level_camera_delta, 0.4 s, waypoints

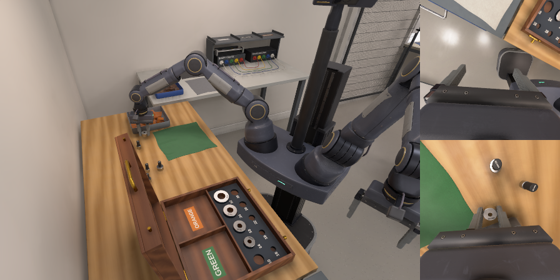R -327 740 1040, 0 100 -1, -100 0 -8, 30. L 438 548 370, 0 100 0, -70 0 71, 110. Base. Camera 772, 1 60 80, 100 -2 0

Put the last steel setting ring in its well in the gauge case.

R520439474500500500490 L500500500 B500500500
